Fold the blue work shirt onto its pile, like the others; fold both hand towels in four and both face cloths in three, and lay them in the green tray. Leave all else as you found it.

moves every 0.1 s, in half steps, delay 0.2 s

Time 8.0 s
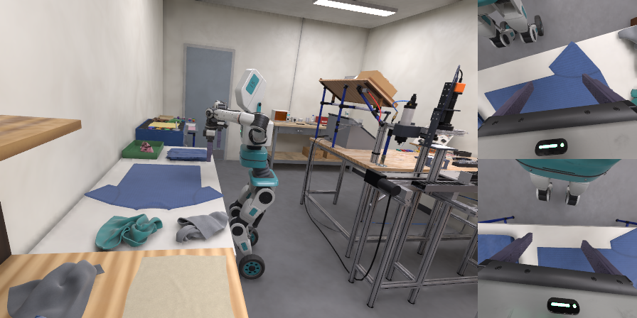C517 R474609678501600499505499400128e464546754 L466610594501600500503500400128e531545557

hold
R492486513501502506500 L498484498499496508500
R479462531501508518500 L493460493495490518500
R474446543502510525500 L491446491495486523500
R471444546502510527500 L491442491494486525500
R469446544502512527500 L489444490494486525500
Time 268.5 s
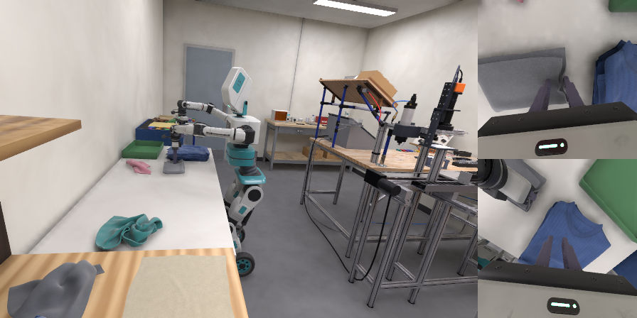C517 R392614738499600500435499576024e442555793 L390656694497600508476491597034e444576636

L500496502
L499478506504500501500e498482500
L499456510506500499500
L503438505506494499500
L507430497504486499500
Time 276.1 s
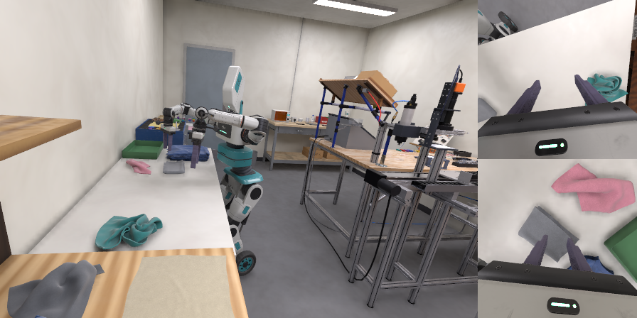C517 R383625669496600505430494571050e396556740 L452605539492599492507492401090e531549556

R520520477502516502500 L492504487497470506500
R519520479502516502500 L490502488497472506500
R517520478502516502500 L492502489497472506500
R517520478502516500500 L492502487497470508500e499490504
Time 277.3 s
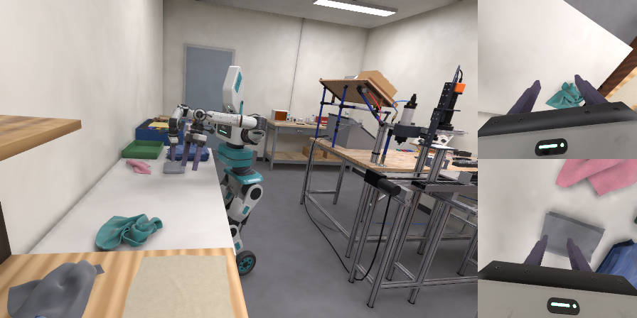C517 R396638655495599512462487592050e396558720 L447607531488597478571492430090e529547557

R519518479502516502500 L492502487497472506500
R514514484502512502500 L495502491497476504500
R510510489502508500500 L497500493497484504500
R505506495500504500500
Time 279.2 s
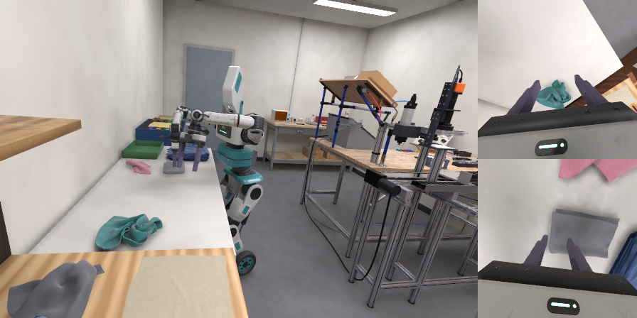C517 R400646650496599514475485596050e397562713 L445607528489596472585494448090e526547558

R495542503
R498532502
R498522500
R498510500
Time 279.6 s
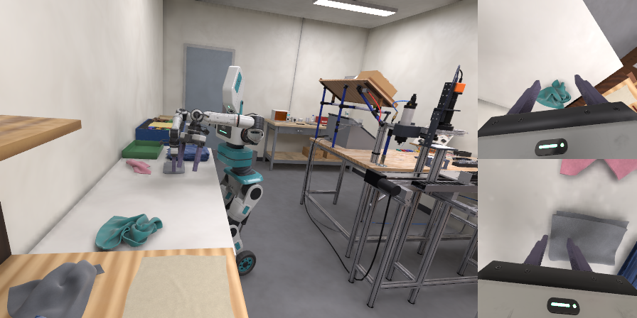C517 R399655650496599514475485596050e397566712 L445607528490596472585494448090e526547558

hold
hold
R500500500
hold
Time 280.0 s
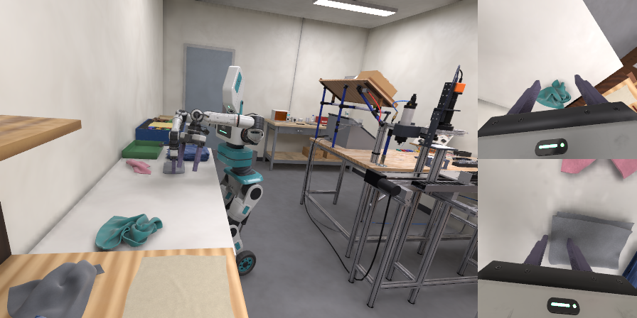C517 R399657650496599514475485596050e396567712 L445607528490596472585494448090e526547558

R500504500
R500506500
R500506502
R500506502
R500508502
R500508502
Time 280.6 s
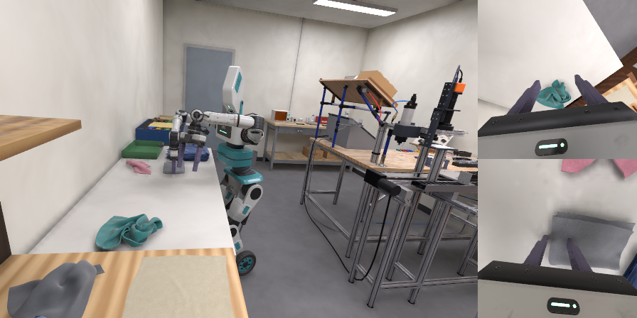C517 R399658651496599514475485596050e396568712 L445607528490596472585494448090e526547558

hold
R500504500
hold
R500506502
hold
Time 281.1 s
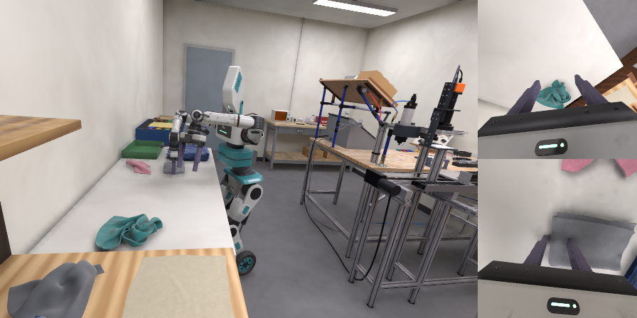C517 R399659651496599514475485596050e396568711 L445607528489596472585494448090e526547558

hold
hold
R500504502500500500460
R500504500500500500460
R500504500500500500460
R500504500498500500460
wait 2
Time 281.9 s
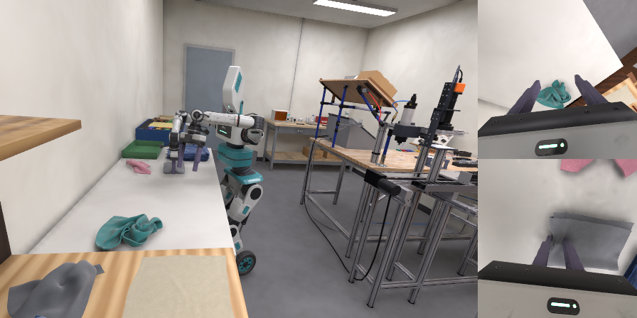C517 R399659651495599515475485596014e396568711 L445607529489596472585494448090e526547558

R502508502500500498500
hold
R502508500
R502508500
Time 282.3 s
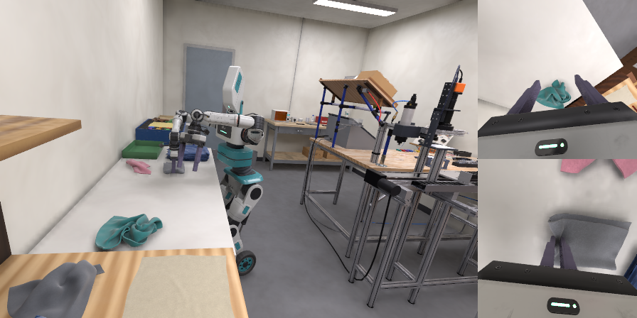C517 R398658651495599514475485596012e396568712 L445607529489596472585494448090e526547558

R502506500
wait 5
R501488504
R501466508498500498500
R501446510496500497500
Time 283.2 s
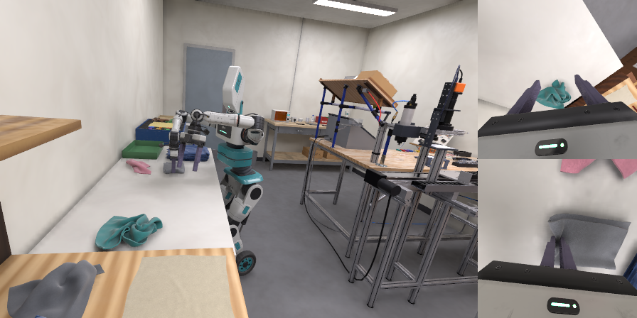C517 R398657651495599514475485596010e396567712 L445607528489596472585494448090e526547558

R499430510496500497500
R499424510496500497500
R498424512496500497500
R494424511496500499500
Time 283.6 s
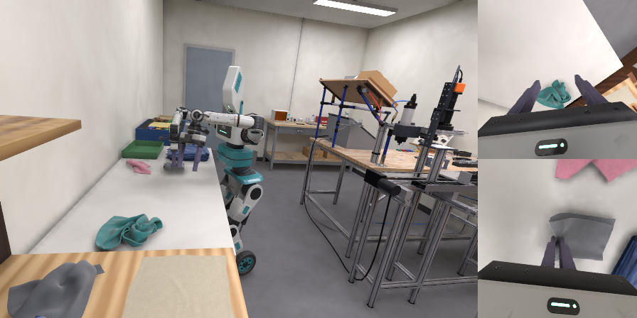C517 R398643653497599511475489596009e396560719 L445607528489596472585494448090e526547558

R494424511496498501500
R494426511495498503500
R494426511495496505500
R494426511495494505500
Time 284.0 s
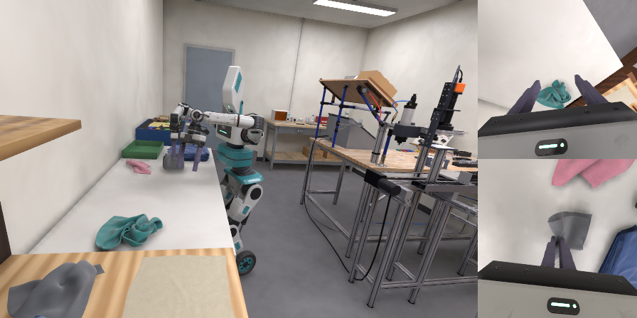C517 R397626656496600507474492596009e397553725 L445607528489596472585494448090e526547558

R495426509495494505500e513464520
R493426509495496505500e515462520
R492428511495494507500
R489434517495490509500
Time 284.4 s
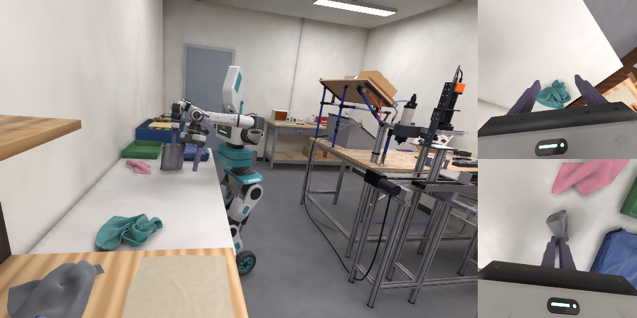C517 R396609658491600503471495595009e400545731 L445607528490596472585494448090e526547558

R485444522496488512500
R480460527500482512500
R477474531506478511500
R473480534508476511500
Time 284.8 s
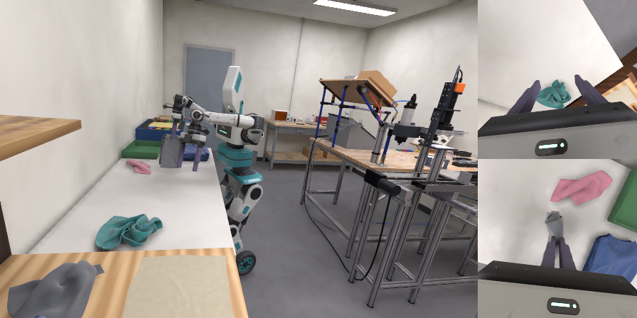C517 R392597663483598499462494592009e402541737 L445607528489596472585494448090e526547558

R466482540508474513500
R461484545508474513500
R459484549508476513500
R454486550508476513500
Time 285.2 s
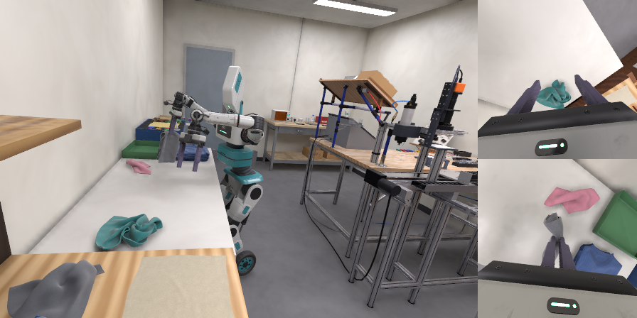C517 R385593671474596500446485583009e403542744 L445607528489596472585494448090e526547558

R450486551508476513500
R448488553508476513500
R446488555508476513500e513512552
R448488555508476513500
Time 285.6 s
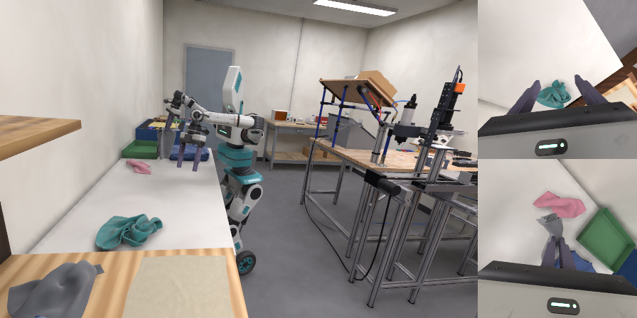C517 R374590682464593500434475571009e404545755 L445607528489596472585495448090e526547558

R448488555508476513500
R448490555506476513500
R450492551506478511500
R471494532505486507500
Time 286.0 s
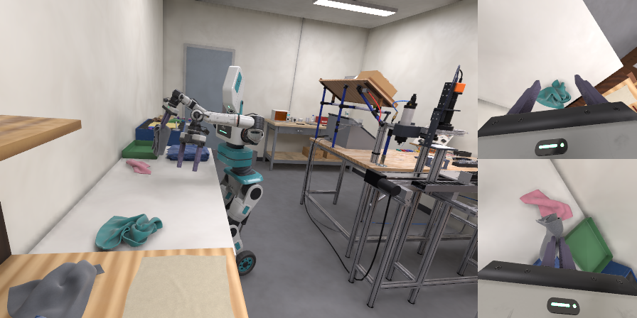C517 R362587694456590497425465556009e407549766 L445607528489596473585495448090e526547558

R490498511
R500500500502500502500
hold
hold
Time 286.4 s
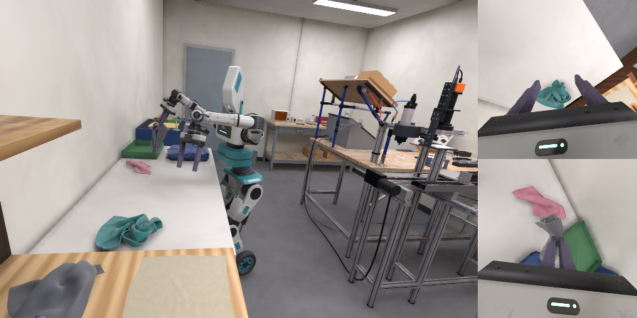C517 R358587698453588496423462551009e408551769 L445607528489596472585494448090e526547558

hold
R476498523503490505500
R455496548506478511500
R447496557506474513500
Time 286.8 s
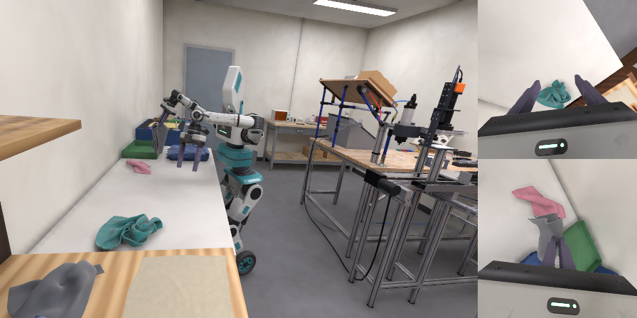C517 R356587700452588496422460549009e408552771 L445607528489596473585495448090e526547558

R450496555506476513500
R450496555508482513500
R449498559510488514500
R449498561512492514500e517516525
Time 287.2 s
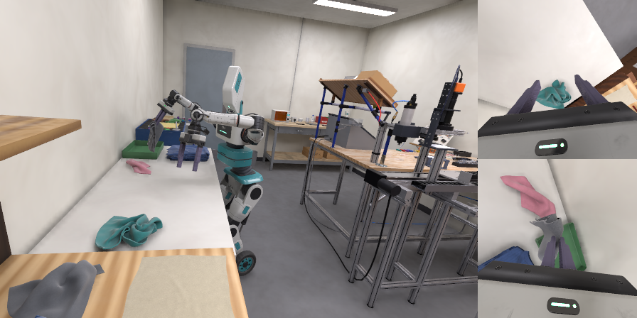C517 R344586713445583491419451533009e412559780 L445607528489596472585495448090e526547558

R449498561510492514500e517512523
R449498559510492512500
R451500558510492512500
R449500557510492514500
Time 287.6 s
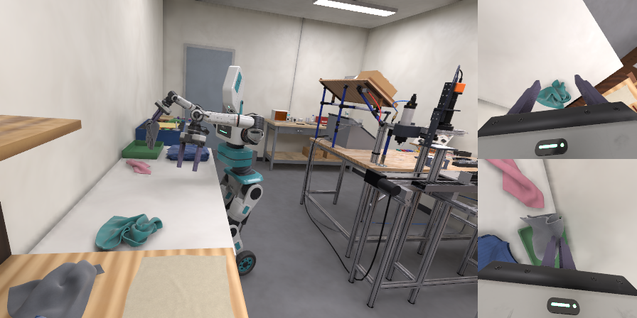C517 R333586726439579494422442524009e416563785 L445607528489596472585494448090e526547558

R449498559510490514500
R451498560510490512500
R451500560510492512500
R451502560510492512500
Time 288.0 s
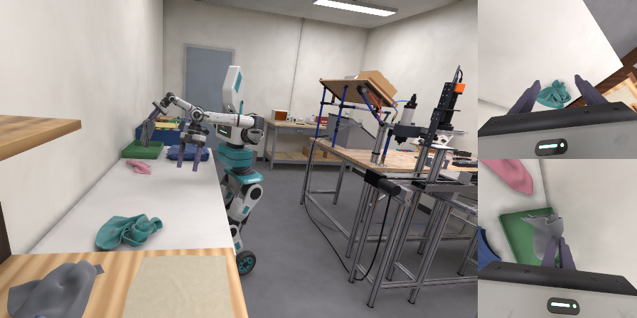C517 R322585739433574495426434514009e418567788 L445607528489596472585494448090e526547558

R451502562510492514500
R451500562510492514500
R451502562508492511500
R451502558508492511500
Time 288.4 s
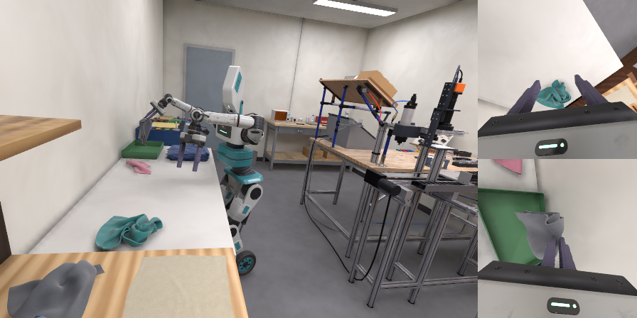C517 R310586752427568496432427504009e420569790 L445607528489596472585494448090e526547558

R453504558510492512500
R453504558510492512500
R453504558508492513500
R453504558510494514500
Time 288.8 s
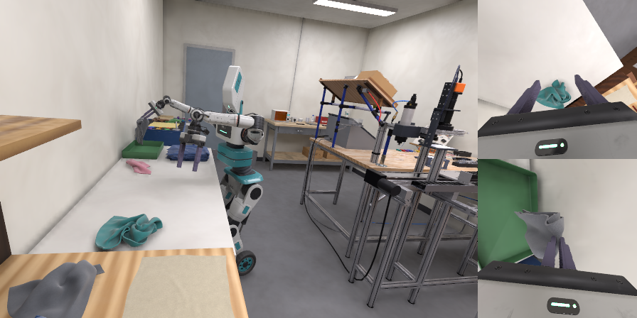C517 R300587765422563495437422495009e420570790 L445607528489596472585494448090e526547558

R455506558510494512500
R463504545507494509500
R475504531505496507500
R488500514e497492495
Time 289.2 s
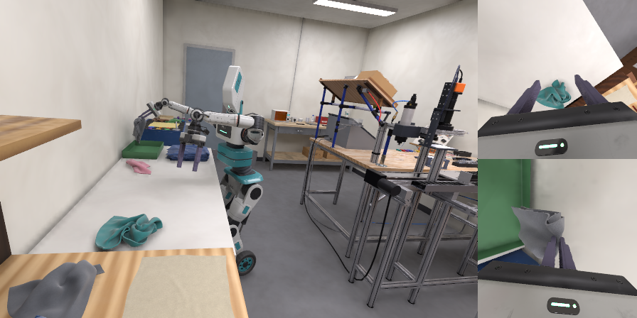C517 R290588777418557495444418487009e418570789 L445607528489596472585494448090e526547558

hold
hold
R502502500
hold
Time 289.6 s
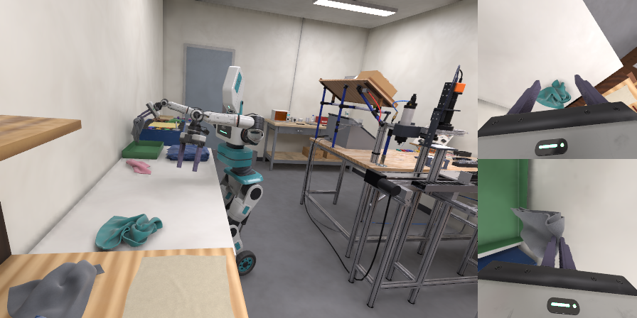C517 R288588779417556495445417486009e418569788 L445607528489596472585494448090e526547558

hold
hold
hold
hold
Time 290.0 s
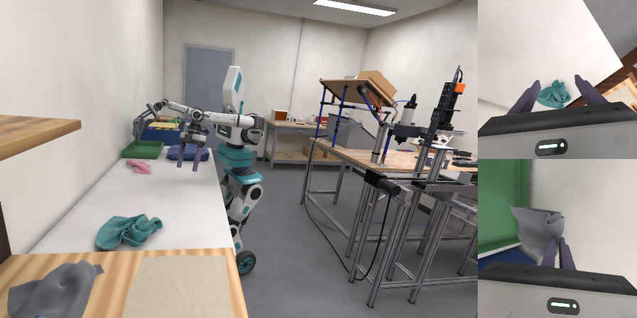C517 R289588779417556495445417486009e418569788 L445607528489596472585494448090e526547558

R488506500502498502500
R476516501501498506500
R469526502501500508500
R469534502501500510500
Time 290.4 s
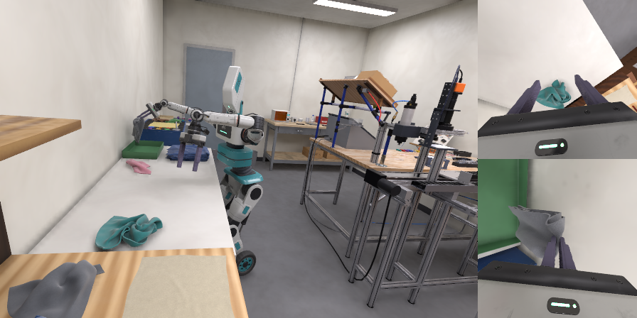C517 R286590779416554495447417486009e417569787 L445607528489596472585494448090e526547558

R478542499
R488548498501498504500
R492548499499498504500
R498548500500500502500
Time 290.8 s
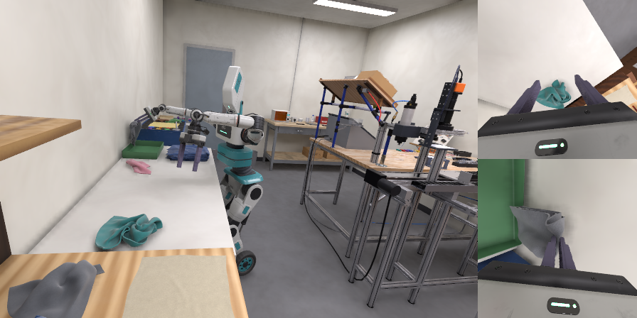C517 R281599779414551495451414485009e415571785 L445607528490596472585494448090e526547558

R514546502501500494500
R530540502504500486500
R542534506505502480500
R546530507503502478500
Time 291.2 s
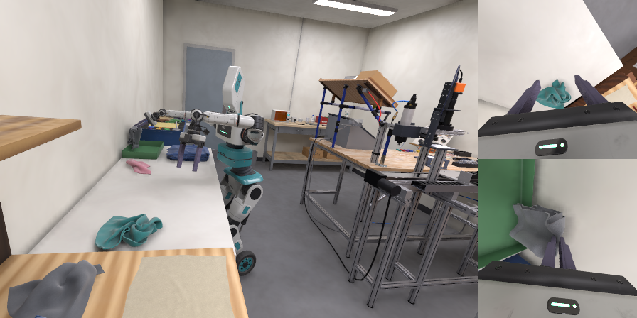C517 R284610779416554495447417485009e416573787 L445607528490596472585494448090e526547558

R547530509505502477500
R547530509506502475500
R547532507506502475500
R546532507508502475500
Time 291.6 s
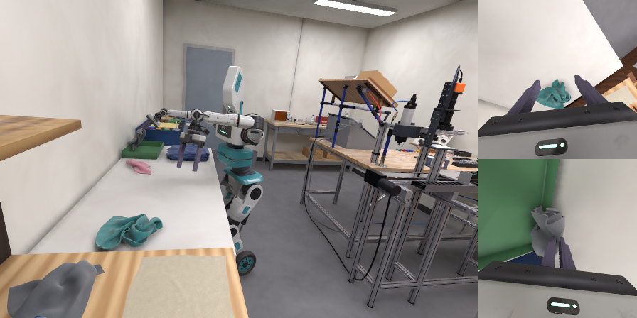C517 R294616781426568499433427483009e419574790 L445607528490596472585494448090e526547558

R544534506508504475500
R542536506508504475500
R540540506510504475500
R538540505510504475500
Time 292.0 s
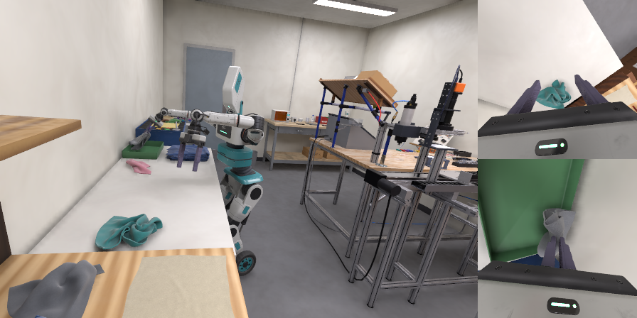C517 R303624783440580505421441481009e419574790 L445607528490596472585494448090e526547558

R536542505510504475500
R536542505510504475500e483486481
R534542505509504477500e480490483
R533540507507504477500
